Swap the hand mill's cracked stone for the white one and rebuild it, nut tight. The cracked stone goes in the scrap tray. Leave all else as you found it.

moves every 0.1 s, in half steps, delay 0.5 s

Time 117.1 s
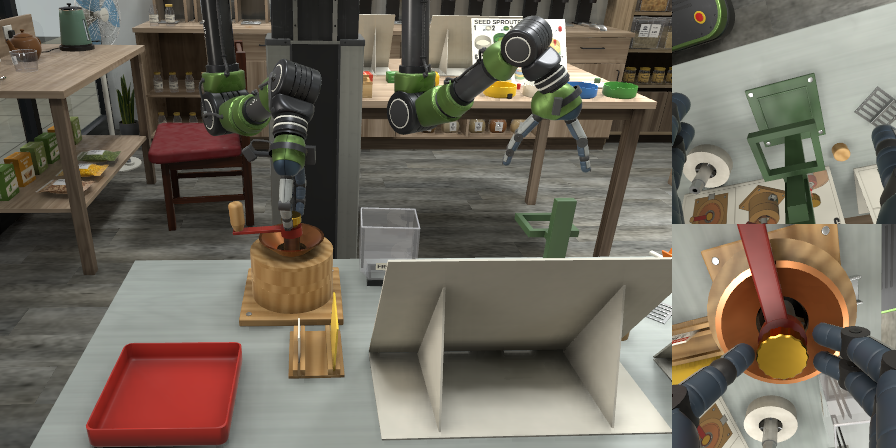C525 R479605489501600501518499598042t500470646i512529646m488529647e437580574 L603588520500600500596500470126t500575645i512426647m488426647e545580584

hold
hold
hold
Rt500504500i500496500m500496500
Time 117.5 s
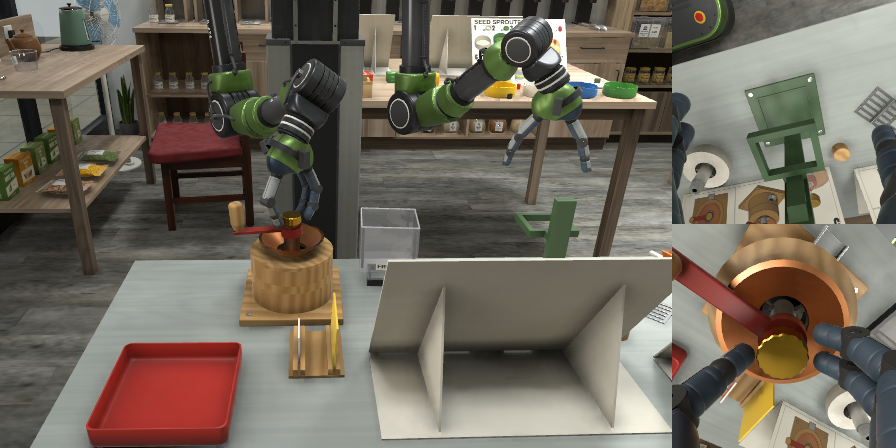C525 R479605489501600500575499566042t500470646i512529646m488529647e443578566 L603588520500600500596500470126t500575645i512426647m488426647e545580584

Rt500505500m500495500
Rt500505500i500495500
Rt500505500i500496500m500495500
Rt500500499i500496500m500495500
Rt500499500i500496500m500495500
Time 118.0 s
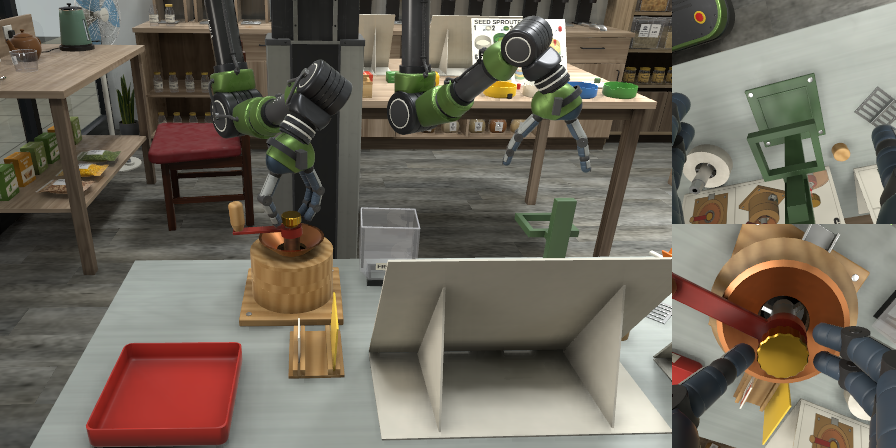C525 R479605489500600500582500558042t500470646i512529646m488529647e444578565 L603588520500600500596500470126t500575645i512426647m488426647e545580584

Rt500499500i500496500m500495500
Ri500495500m500501500
Rt500502500i500499500m500499500
R497500501500490500500t500508498i500497499m500495499
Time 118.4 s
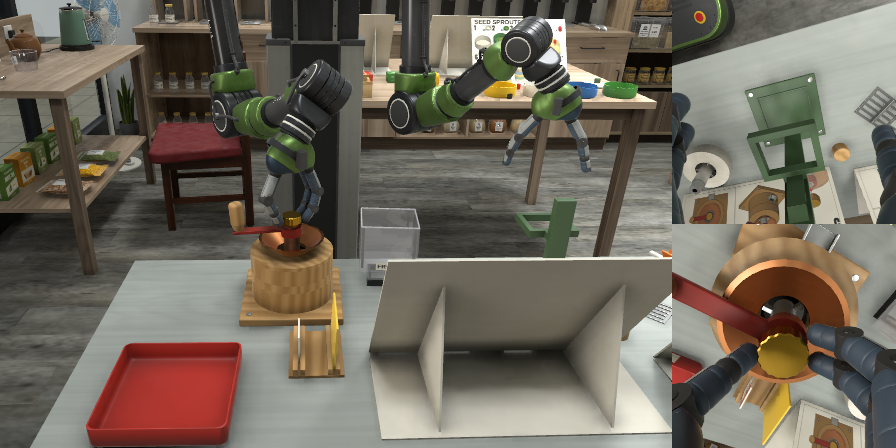C525 R479605489500600500582500558033t500474646i512524646m488524646e444578565 L603588520500600500596500470126t500575645i512426647m488426647e545580584

R497500501500476500500t500513496i500493497m500490497
R499500502500460500500t500511496m500492497
R499498502500446500500t500511497i500491497m500491497
R498498503500436500500
R498498503498432499500
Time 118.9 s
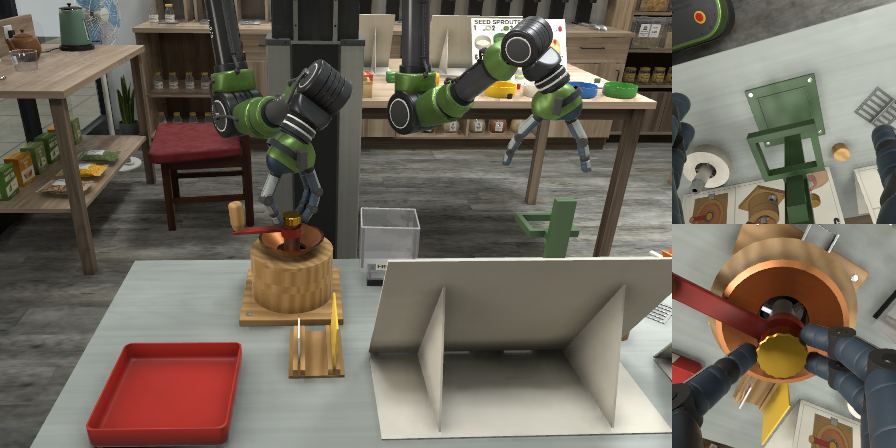C525 R479605489500600500582500558031t500473646i512521647m488521647e444578565 L604588520500600500596500470126t500575645i512426647m488426647e545580584

R499498502498430499500t500511497
R499498502498430499500t500512496m500490497
R499498502500430500500t500514496i500490497m500489497
R499496502498430499500
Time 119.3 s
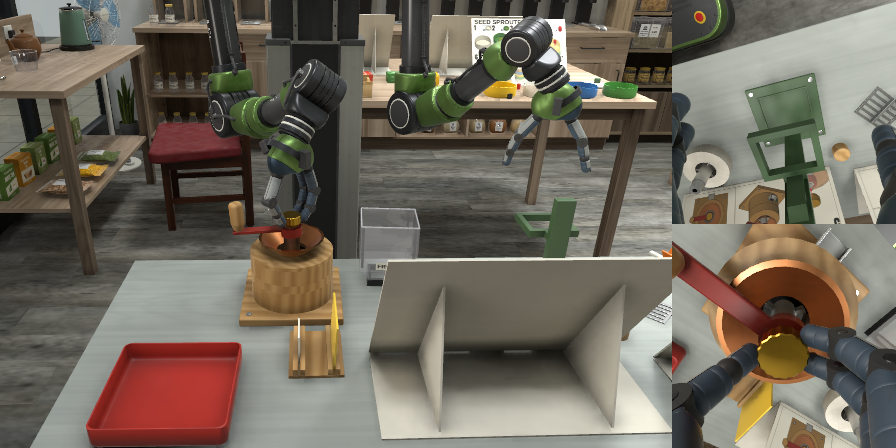C525 R479605489500600500565500576027t500475645i512520646m488520646e443578567 L603588520500600500596500470126t500575645i512426647m488426647e545580584

R498496503498434499500t500515495i500489496m500488496
R498496503498442499500
R499498502500452500500i500489497
R499498502500462500500
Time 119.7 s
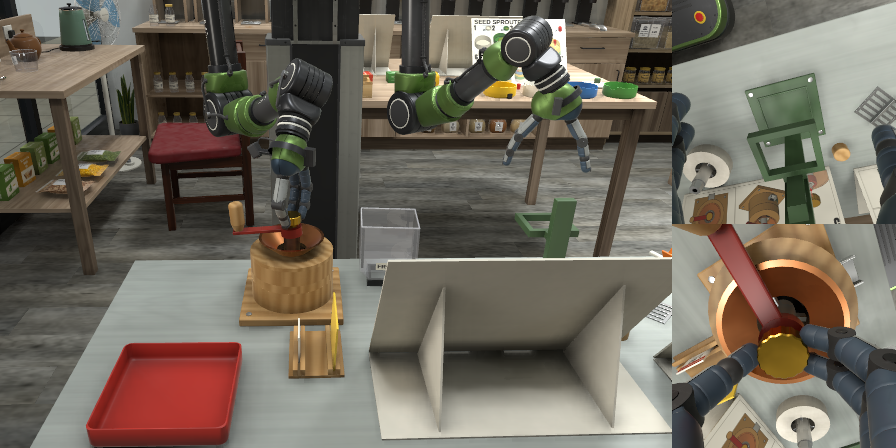C525 R479605489500600500529500596027t500475645i512520646m488519646e439579572 L603588520500600500596500470126t500575645i512426647m488426647e545580584

R499496502498476499500
R501494503
hold
hold
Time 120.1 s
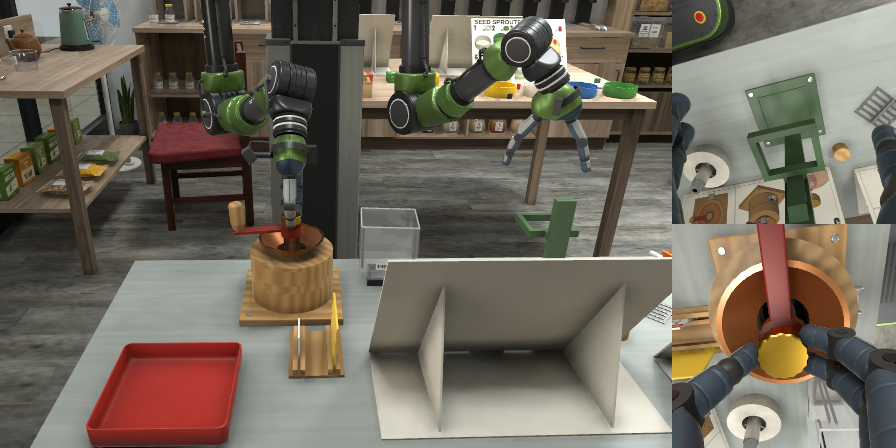C525 R479605489500600500492500600027t500476645i512519646m488519646e436580576 L603588520500600500596500470126t500575645i512426647m488426647e545580584

hold
R501494503500500500500
hold
hold
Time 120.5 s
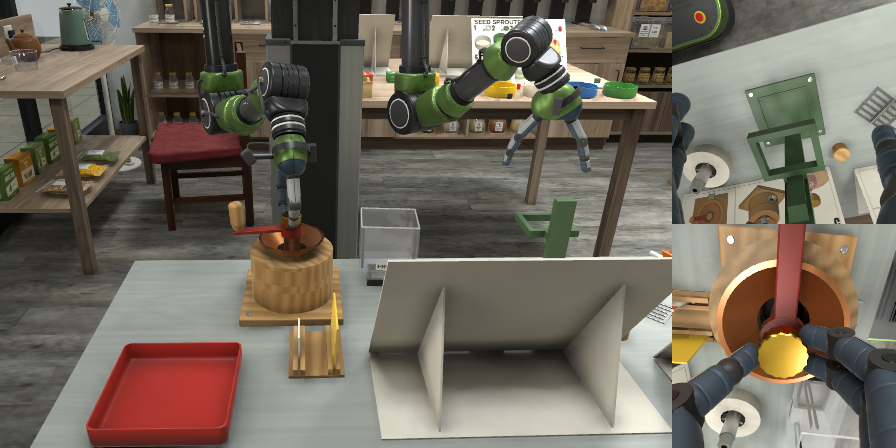C525 R479605489500600500479500598027t500476645i512519646m488519646e435580577 L603588520500600500596500470126t500575645i512426647m488426647e545580584

hold
R499496502
R499498502t500511497i500492497m500491497
Rt500504499i500497499m500497499
Rt500499500i500501500m500501500
Rt500498500i500502500m500502500
Rt500497500i500503500m500503500
Rt500496500i500504500m500504500
Rt500495500i500508500m500508500
Rt500498500i500506500
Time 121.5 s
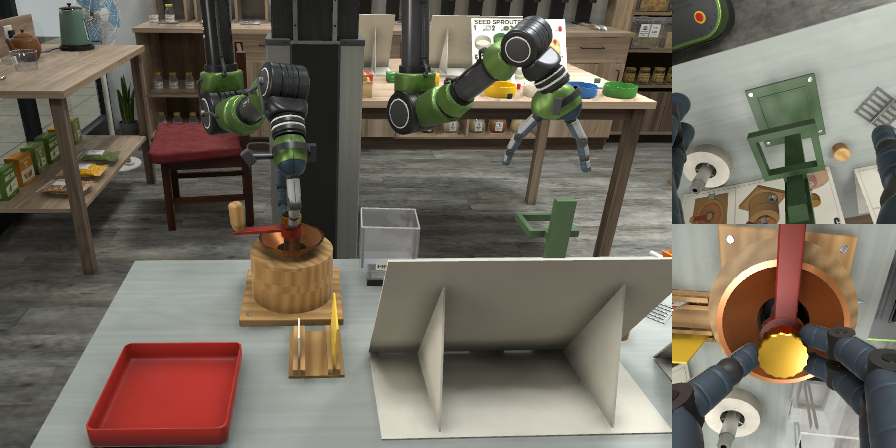C525 R479605489500600500479500598028t500475645i512520646m488520647e435580577 L603588520500600500596500470126t500575645i512426647m488426647e545580584

R498500503
Rm500502500
R499500502500504500500
R499500502500522500500
R499500502500548500500
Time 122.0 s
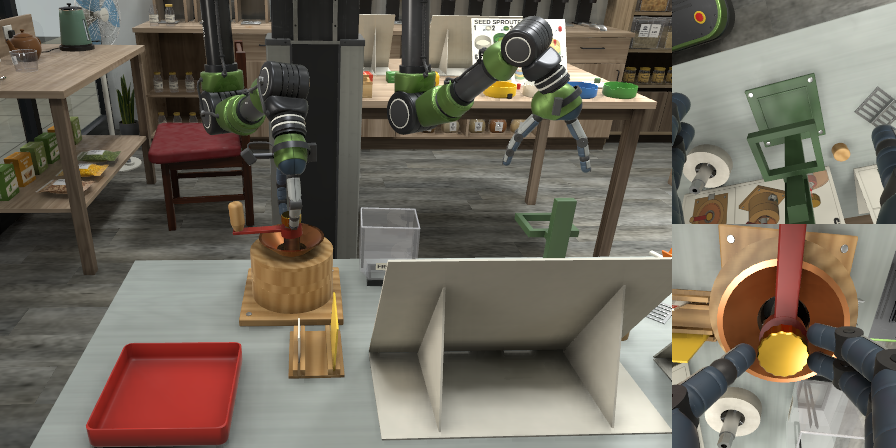C525 R479605489500600500479500598040t500470645i512526647m488526647e435580576 L603588520500600500596500470126t500575645i512426647m488426647e545580584

R499498502500580500500
R499498502500606500500
R500498500500622500500
R500498500500626500500
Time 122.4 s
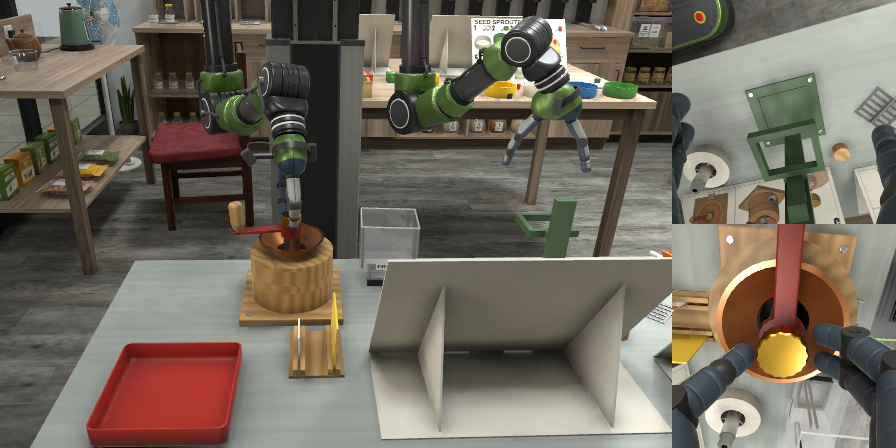C525 R479605489500600500480500598042t500470645i512529647m488529647e435580577 L603588520500600500596500470126t500575645i512426647m488426647e545580584

R500498500499610502500
R499498502499588502500
R497498501499554502500
hold
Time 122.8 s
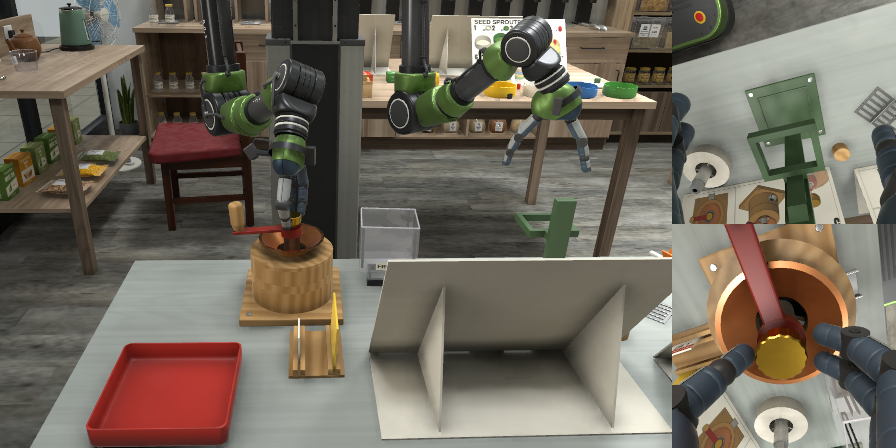C525 R479605489500600501527499596042t500470645i512529647m488529647e437580574 L603588520500600500596500470126t500575645i512426647m488426647e545580584

hold
hold
hold
Rt500504500i500496500m500496500
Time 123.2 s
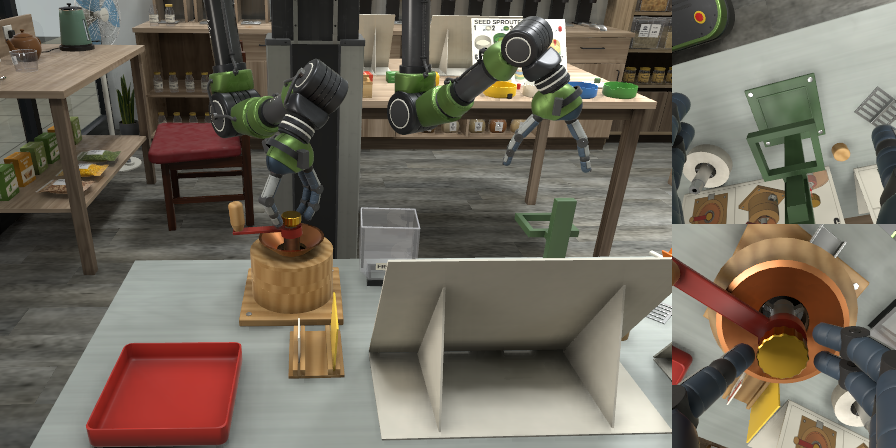C525 R479605489501600500578500563042t500470645i512529647m488529647e443578566 L603588520500600500596500470126t500575645i512426647m488426647e545580584

Ri500495500m500495500
Rt500504500i500495500m500495500
Rt500504500i500495500m500495500
Rt500504500i500495500m500495500
Rt500499500i500495500m500495500
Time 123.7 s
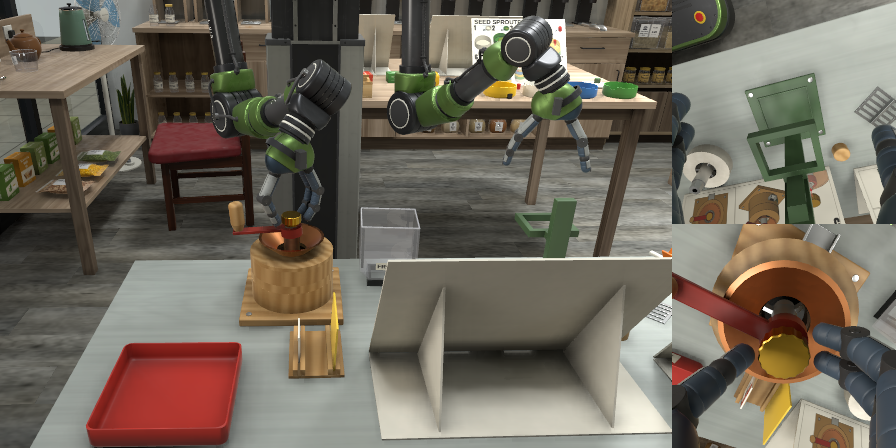C525 R479605489500600500582500558042t500470645i512529647m488529647e444578565 L603588520500600500596500470126t500575645i512426647m488426647e545580584

Rt500499500i500498500m500498500
Rt500506499i500496499m500496499
Rt500513496i500493497m500493497
Rt500517494i500489496m500489496
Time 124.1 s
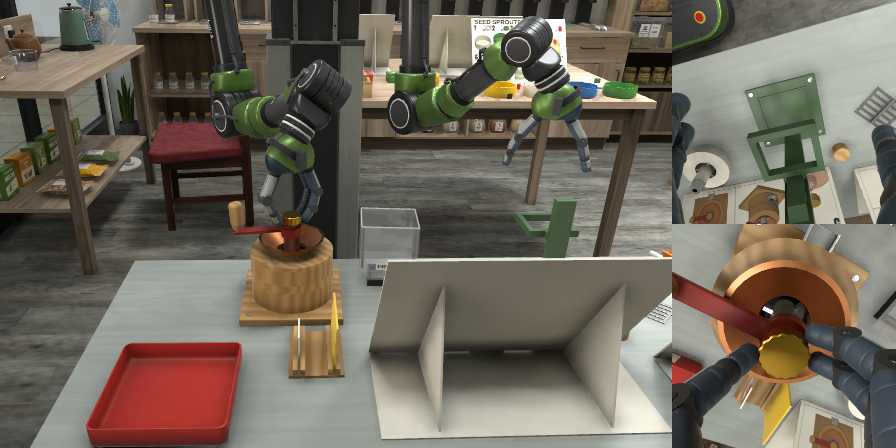C525 R479605489500600500582500558032t500474645i512523647m488523647e444578565 L603588520500600500596500470126t500575645i512426647m488426647e545580584

hold
R499498502500490500500i500489497m500488497
R501498503500476500500t500514496
R501498503500460500500
R501498503500446500500
R499498502500436500500
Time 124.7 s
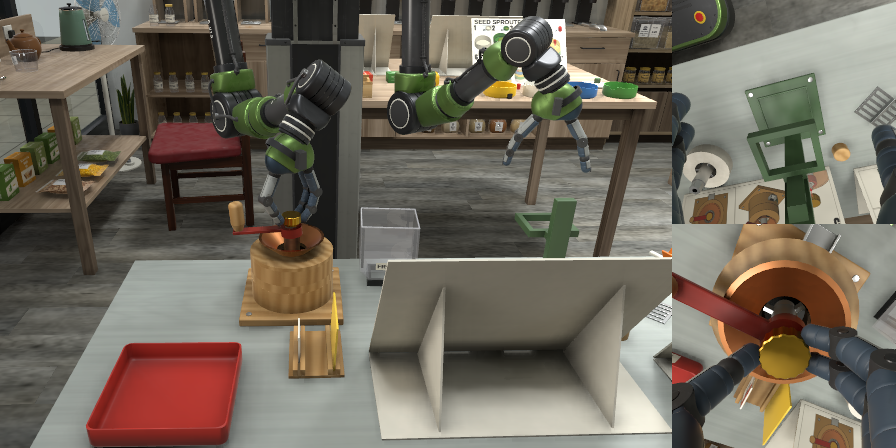C525 R479605489500600500582500558028t500476645i512521646m488521646e444578565 L603588520500600500596500470126t500575645i512426647m488426647e545580584

R499498502498432499500
R499498502498430499500
R499498502498430499500
R499500502498430499500
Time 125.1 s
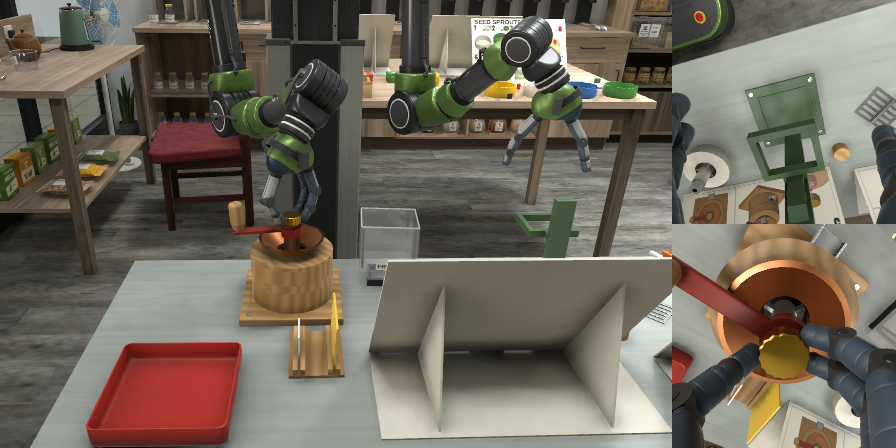C525 R479605489500600500572500569027t500476645i512520646m488520647e443578566 L603588520500600500596500470126t500575645i512426647m488426647e545580584

R499498502498430499500
R498500503498434499500
R500500504500442500500
R500500504500452500500
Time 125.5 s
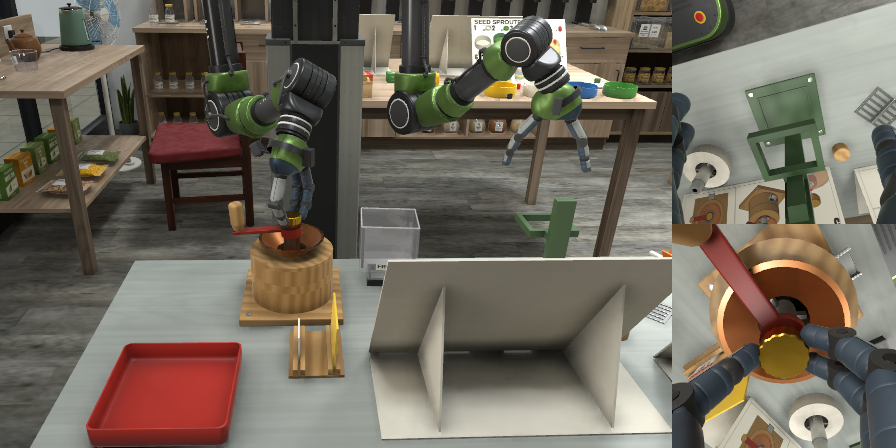C525 R479605489500600500539500592027t500476645i512520646m488520647e440579571 L603588520500600500596500470126t500575645i512426647m488426647e545580584

R500498504500462500500
R498496503498476499500
hold
R499496502500496500500
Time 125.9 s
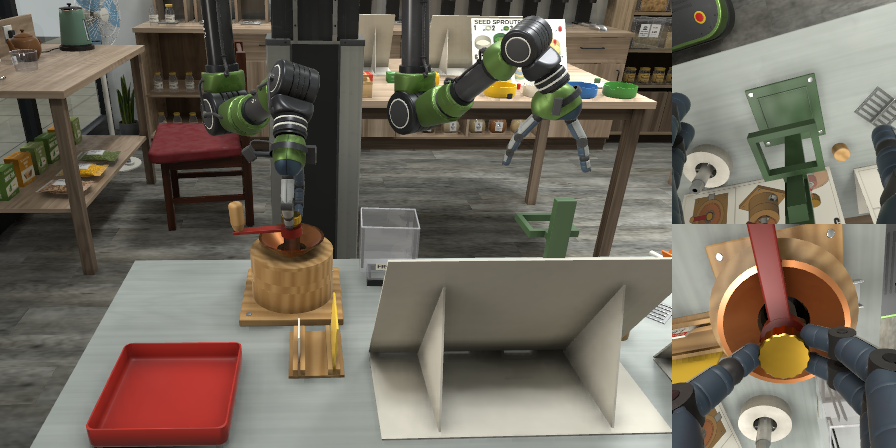C525 R479605489500600500500500600027t500476645i512520646m488520647e436580575 L603588520500600500596500470126t500575645i512426647m488426647e545580584

hold
hold
hold
hold
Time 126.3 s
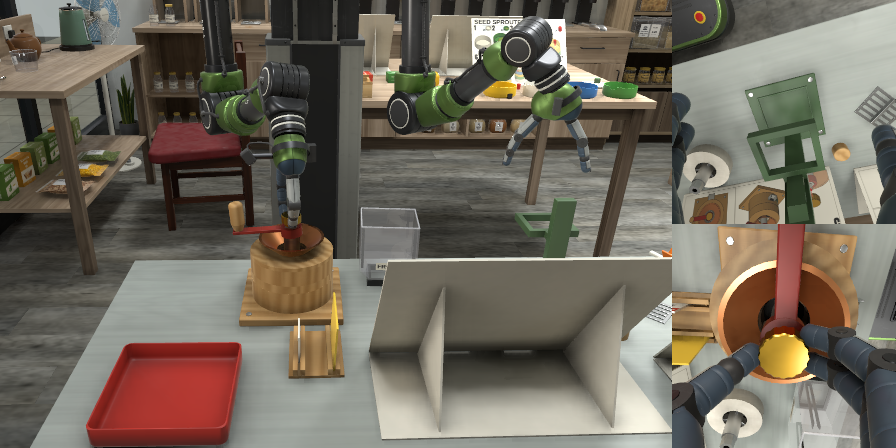C525 R479605489500600500479500598027t500476645i512520646m488520647e435580576 L603588520500600500596500470126t500575645i512426647m488426647e545580584

hold
R501500503t500511496i500492497m500492497
Rt500504499i500497499m500497499
Rt500499500i500501500m500501500
Rt500498500i500502500m500502500
Rt500497500i500503500m500503500
Rt500496500i500504500m500504500
Rt500495500i500508500m500507500
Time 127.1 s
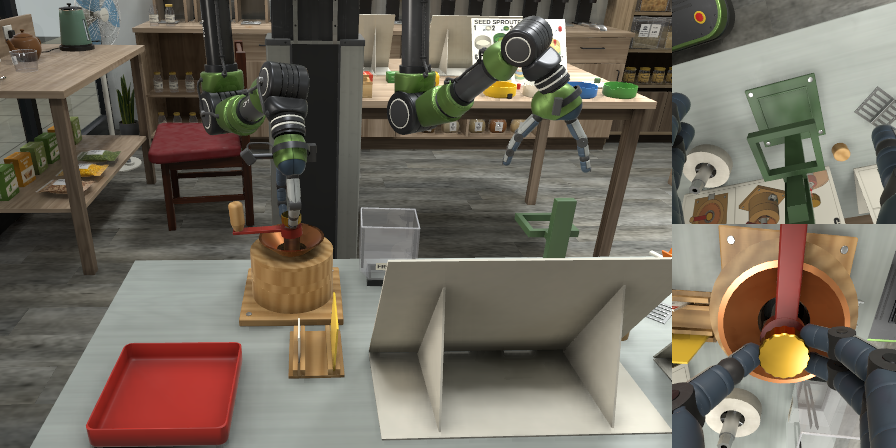C525 R479605489500600500479500598027t500476645i512520646m488521647e435580576 L603588520500600500596500470126t500575645i512426647m488426647e545580584

Rt500497500i500506500
Rt500499500
Ri500501500
R499498502500504500500
R499498502500524500500
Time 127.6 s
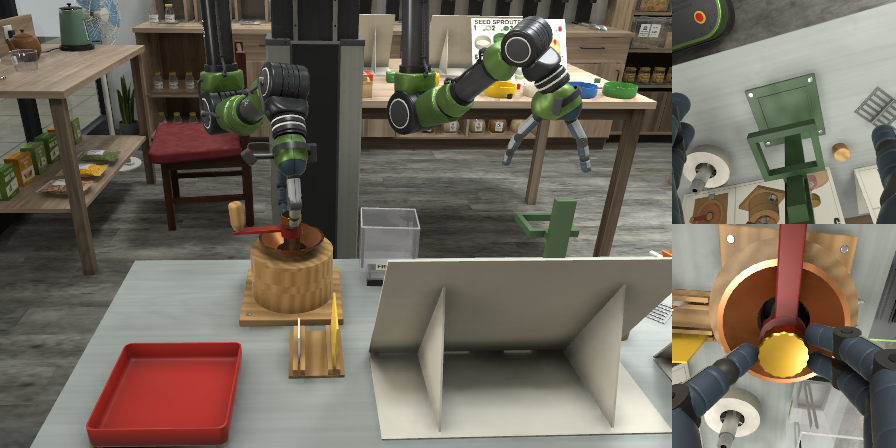C525 R479605489500600500478500598036t500472645i512524647m488524647e435580576 L603588520500600500596500470126t500575645i512426647m488426647e545580584

R499498502500548500500
R499500502500580500500
R499500502500606500500
R499498502500622500500
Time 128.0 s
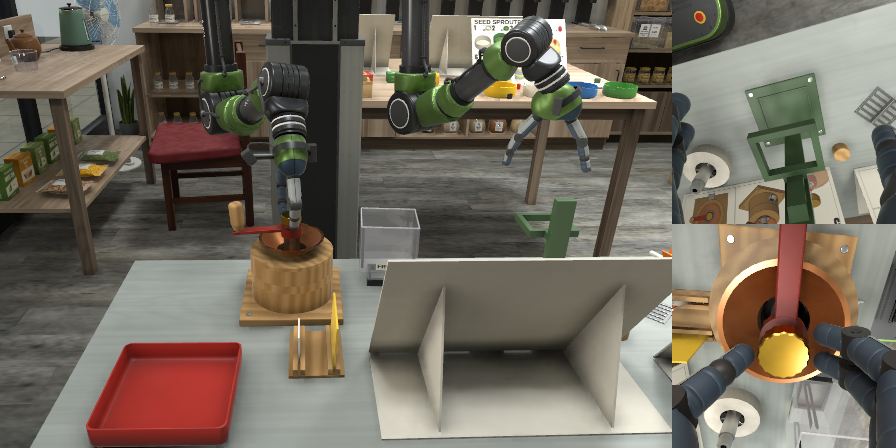C525 R479605489500600500479500598043t500470645i512529647m488529647e435580576 L603588520500600500596500470126t500575645i512426647m488426647e545580584

R499496502497626501500
R499498502497610501500
R499498502499588502500
R499498502500554500500
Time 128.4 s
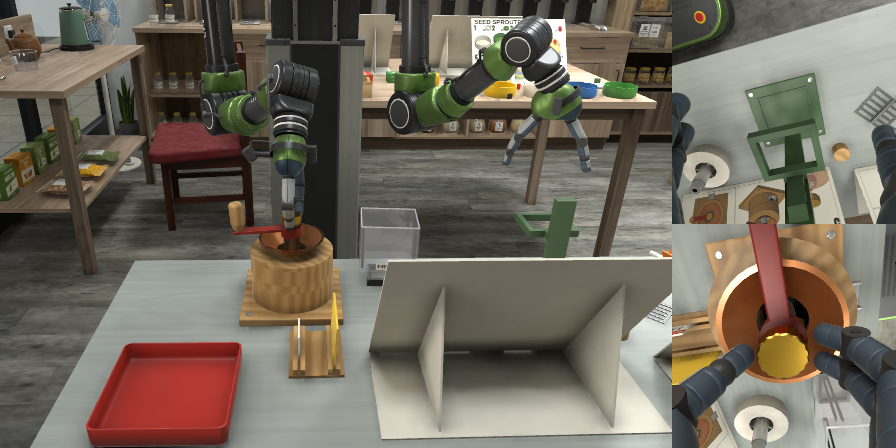C525 R479605489500600501510499600043t500470645i512529647m488529647e436580575 L603588520500600500596500470126t500575645i512426647m488426647e545580584

R499498502502526501500
hold
hold
R499498502500500500500
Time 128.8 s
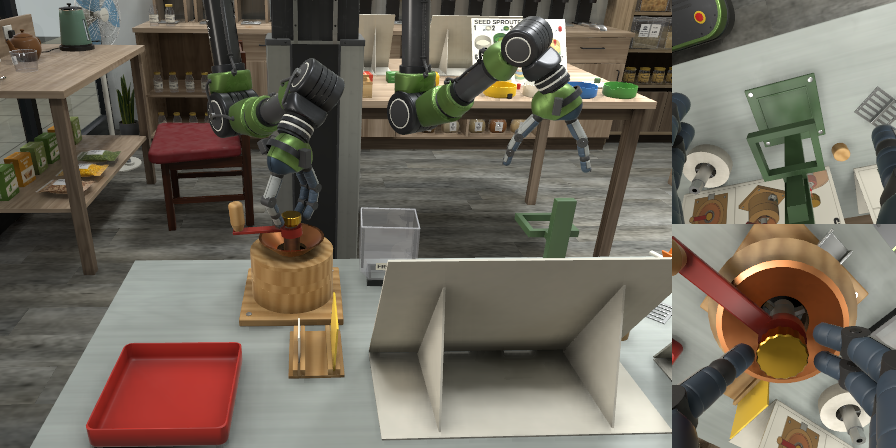C525 R479605489501600500571500571043t500470645i512529647m488529647e442579568 L603588520500600500596500470126t500575645i512426647m488426647e545580584

Rt500503500i500496500m500495500
Rt500504500i500495500
Rt500504500i500495500m500495500
Rt500504500i500495500m500495500
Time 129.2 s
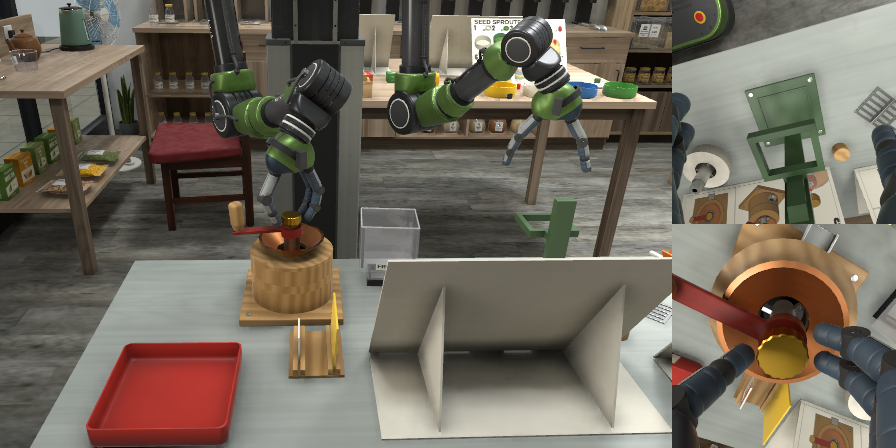C525 R479605489500600500582500557043t500470645i512529647m488529647e444578565 L603588520500600500596500470126t500575645i512426647m488426647e545580584

Rt500499500i500495500m500495500
Ri500495500m500495500
Ri500495500m500495500
Ri500495500m500499500
R497500501t500504499i500498499m500497499
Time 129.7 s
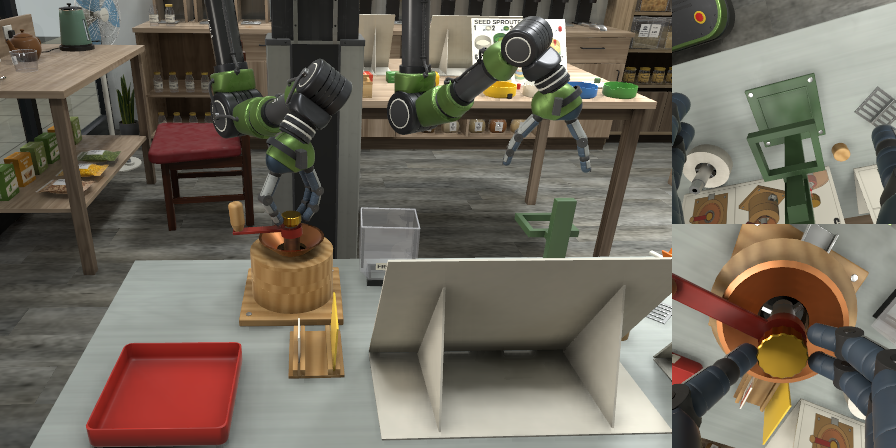C525 R479605489500600500582500557035t500473645i512525647m488525647e445578565 L603588520500600500596500470126t500575645i512426647m488426647e545580584

Rt500510498i500494498m500493498
Rt500514496i500491496m500490496
Rt500509498i500492497m500491497
R499500502500498500500t500509498i500491497m500490497
R499498502500488500500
R499498502500476500500
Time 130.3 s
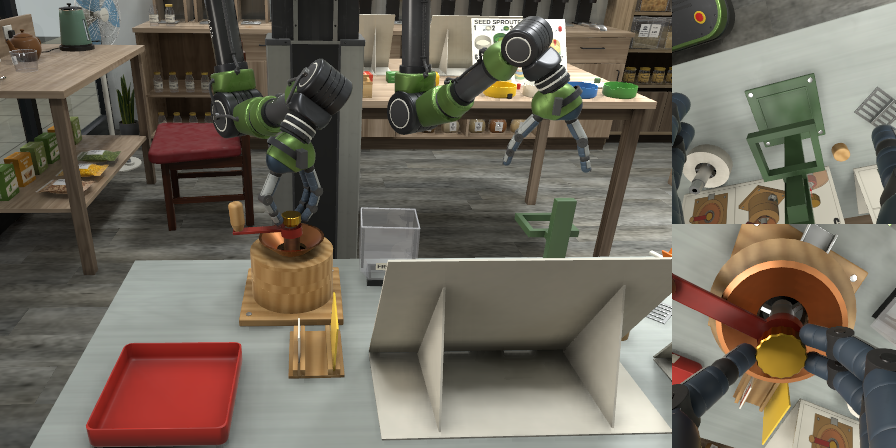C525 R479605489500600500582500557031t500473645i512520647m488520647e445578565 L604588520500600500596500470126t500575645i512426647m488426647e545580584

R499500502500460500500
R497500501500446500500
R497500501498436499500
R497498501498432499500
R499498502498430499500t500512497i500490497m500489497
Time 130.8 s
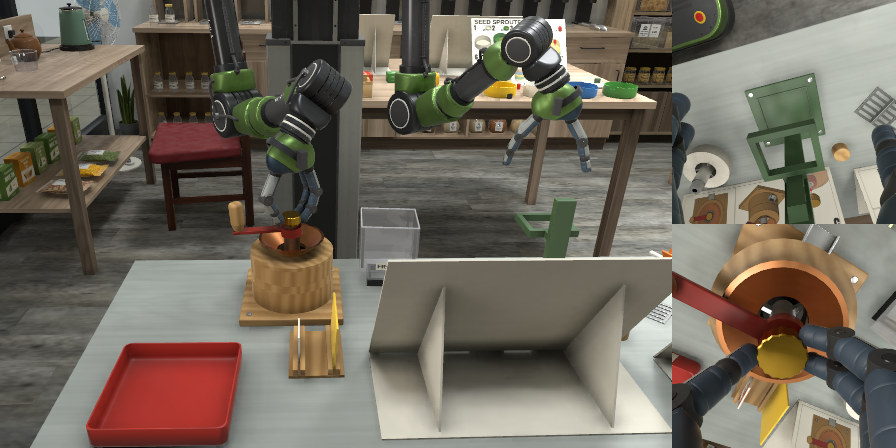C525 R479605489500600500580500560028t500474645i512519646m488520647e444578565 L603588520500600500596500470126t500575645i512426647m488426647e545580584

R499498502498430499500t500513496
R500500500498430499500i500489496
R500498500498430499500m500488496
R499498502500434500500t500513496
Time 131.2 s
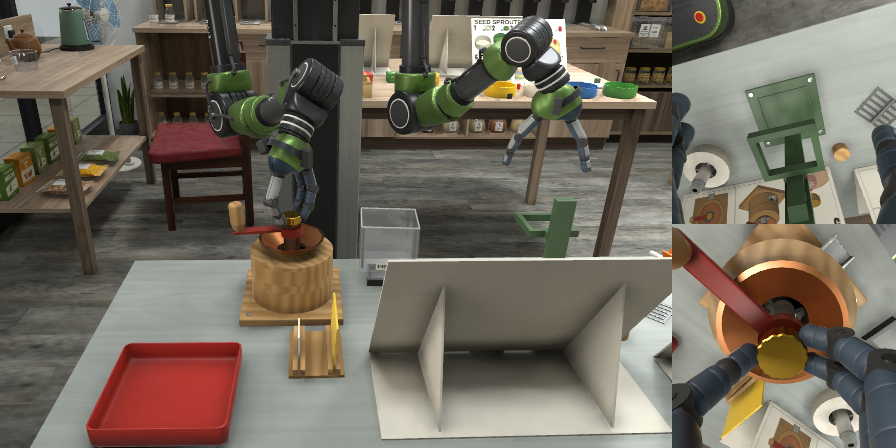C525 R479605489500600500557500582028t500474645i512519646m488520647e442579568 L603588520500600500596500470126t500575645i512426647m488426647e545580584

R499498502500442500500t500514496i500488496
R500498500498452499500
R500498500498462499500
R499498502498476499500
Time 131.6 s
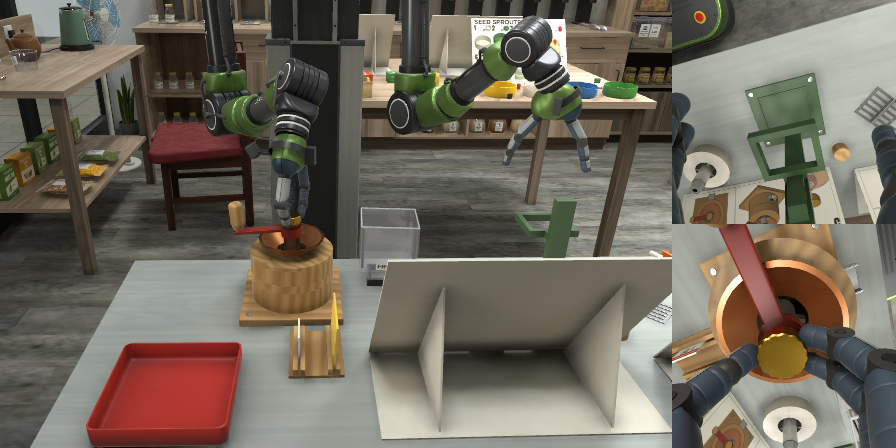C525 R479605489500600500519500598028t500475645i512519646m488520647e438579573 L603588520500600500596500470126t500575645i512426647m488426647e545580584

R499496502
hold
hold
hold
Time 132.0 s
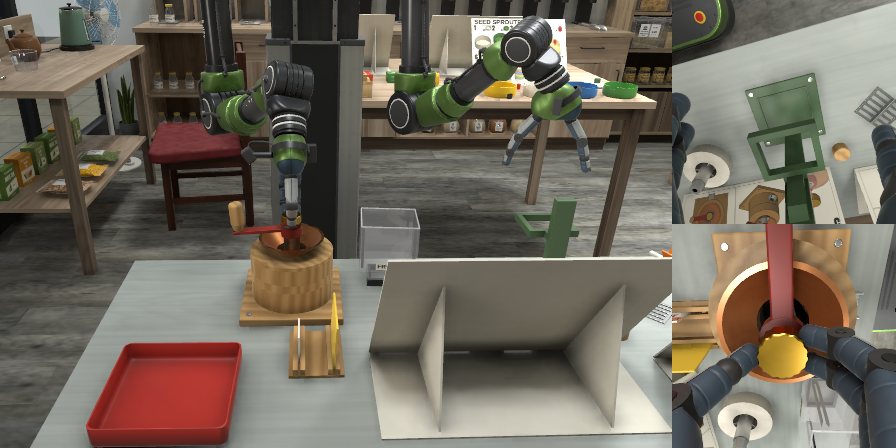C525 R479605489500600500486500599028t500475645i512519646m488520647e435580576 L603588520500600500596500470126t500575645i512426647m488426647e545580584

hold
hold
R500498500
R500500500t500510497i500491497m500490497
Rt500503499i500497499m500497499
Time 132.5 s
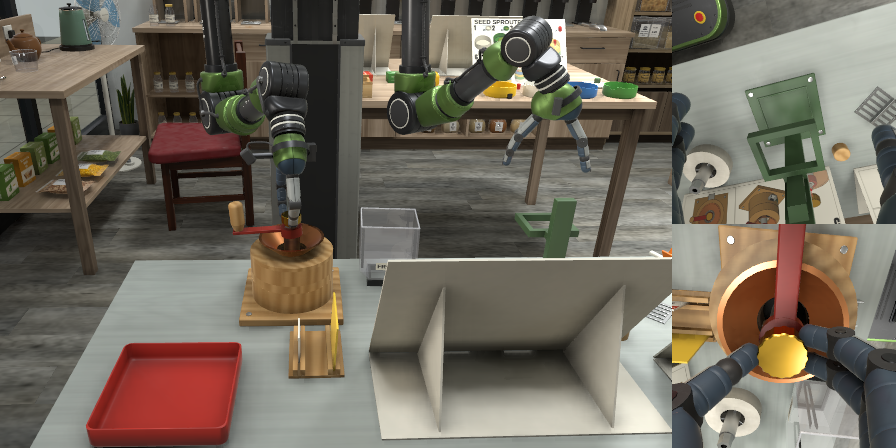C525 R479605489500600500479500598028t500475645i512519646m488520647e435580577 L603588520500600500596500470126t500575645i512426647m488426647e545580584

Rt500499500i500501500m500501500
Rt500498500i500502500m500502500
Rt500497500i500503500m500503500
Rt500496500i500504500m500504500
Ri500507500m500508500
Rt500499501m500506500
R498500503
hold
R499500502500504500500
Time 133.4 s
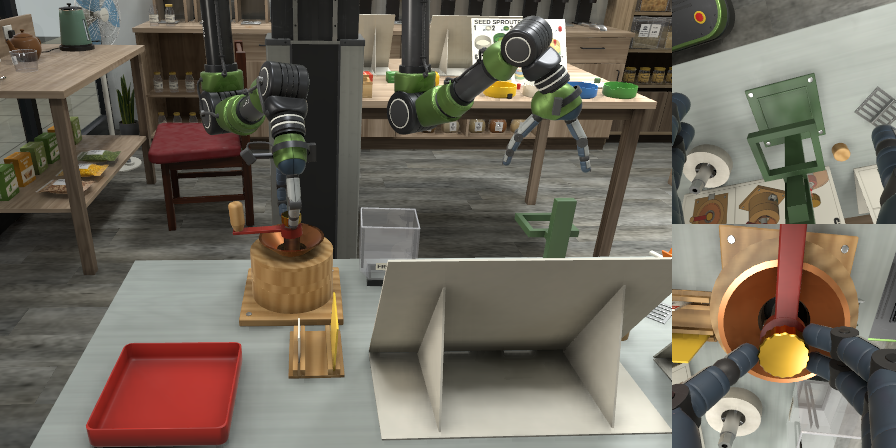C525 R479605489500600500479500598033t500473645i512522646m488522647e435580576 L603588520500600500596500470126t500575645i512426647m488426647e545580584

R499498502500522500500
R499498502500548500500
R501498503501580498500
R499498502500606500500
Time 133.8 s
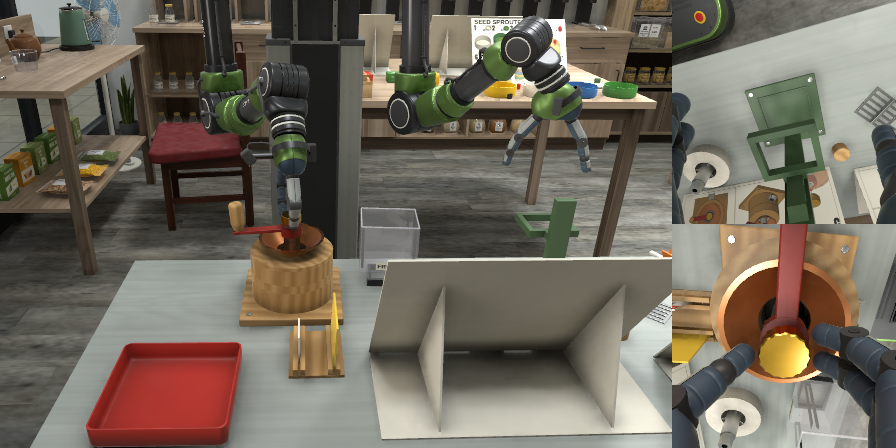C525 R479605489500600500479500598042t500470645i512529647m488529647e435580577 L603588520500600500596500470126t500575645i512426647m488426647e545580584

R499498502500622500500
R500498500499626502500
R500498500499610502500
R500496500499588502500
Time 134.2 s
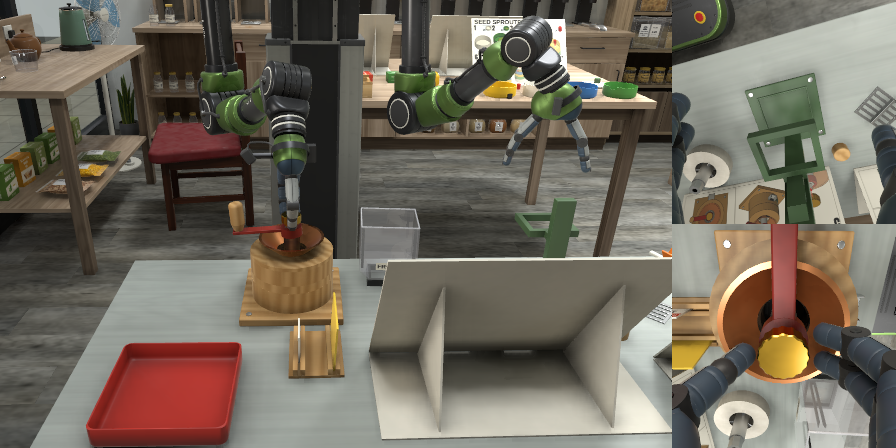C525 R479605489500600500490500599042t500470646i512529647m488529647e435580576 L603588520500600500596500470126t500575645i512426647m488426647e545580584

R499496502500554500500
R499498502
R499498502502508501500
hold
